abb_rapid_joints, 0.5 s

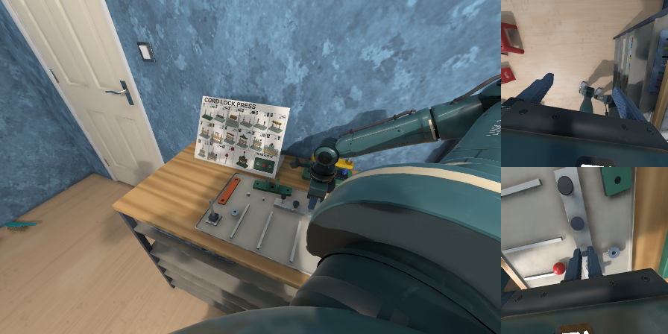R joints 28 108 -63 119 89 -54 -10, 257 -484 879, 0 0 -100, 43 -90 0, 12. L joints 98 75 -79 129 94 -99 63, 365 301 1076, 17 3 -98, 17 -99 0, 110. Torso joints 416. Base. Head -42 38. Camera 93 -58 1356, 58 -53 -62, -67 -74 0
T_ROB_R: MoveAbsJ [28.3,108.3,-62.8,118.8,89.1,-53.6,-10.3], vmax, fine, tool0;
T_ROB_R: g_MoveTo 11.7;
T_ROB_L: MoveAbsJ [97.6,74.8,-78.6,128.6,94.3,-99.0,63.5], vmax, fine, tool0;
T_ROB_L: g_MoveTo 109.5;
Set_torso [415.9];
Set_base [0.0,0.0,0.0];
Set_head [-42.0,38.1];

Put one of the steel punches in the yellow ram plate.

T_ROB_R: MoveAbsJ [33.2,112.0,-59.2,114.2,98.4,-61.3,-20.2], vmax, fine, tool0;
T_ROB_R: g_MoveTo 0.0;
T_ROB_L: MoveAbsJ [97.7,74.7,-78.5,128.5,94.4,-99.2,63.6], vmax, fine, tool0;
Set_torso [414.9];
Set_base [0.0,-0.1,0.0];
Set_head [-41.9,38.1];
